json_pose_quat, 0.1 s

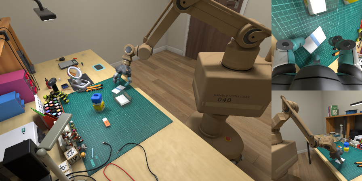R 111 -693 790, 52 -28 -81, -7 -95 29, 67, tips 0 -44 119, 38 22 120, -37 22 119. Camera 881 -394 1327, -77 -20 -60, -19 98 -7
{"arm": {"position": [0.111, -0.693, 0.790], "rotation": [0.150, 0.950, 0.007, 0.273], "gripper": 0.067, "thumb": [0.000, -0.044, 0.119], "index": [0.038, 0.022, 0.120], "middle": [-0.037, 0.022, 0.119]}}

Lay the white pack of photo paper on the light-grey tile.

{"arm": {"position": [0.111, -0.693, 0.784], "rotation": [0.151, 0.950, 0.009, 0.272], "thumb": [0.000, -0.044, 0.120], "middle": [-0.038, 0.022, 0.119]}}
